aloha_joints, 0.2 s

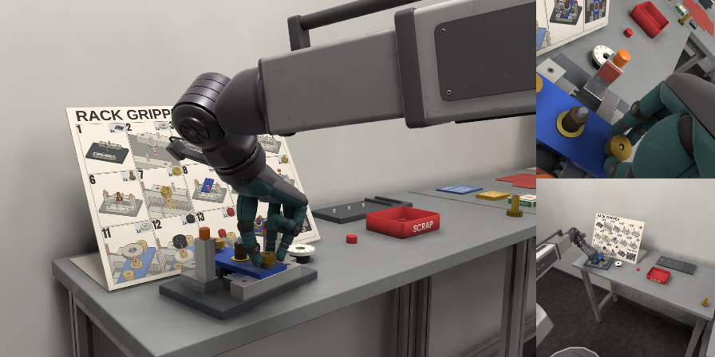R joints -13 82 122 -36 -90 104, 647 23 65, -1 0 -100, 3 -100 0, 20, tips 15 28 122, 25 62 123, 6 63 123, -8 28 68, -17 30 58. Torso joints 713. Camera 165 490 280, 71 -69 -16, -70 -72 -1
[-0.224, 1.424, 0.122, -0.627, -1.575, 1.812, 0.21, 0.015, 0.028, 0.122, 0.025, 0.062, 0.123, 0.006, 0.063, 0.123, -0.008, 0.028, 0.068, -0.017, 0.030, 0.058, 0.713]

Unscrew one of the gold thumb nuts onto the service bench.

[-0.225, 1.423, 0.121, -0.629, -1.570, 1.808, 0.28, 0.015, 0.024, 0.122, 0.025, 0.067, 0.123, 0.006, 0.068, 0.123, -0.008, 0.029, 0.070, -0.017, 0.030, 0.060, 0.713]
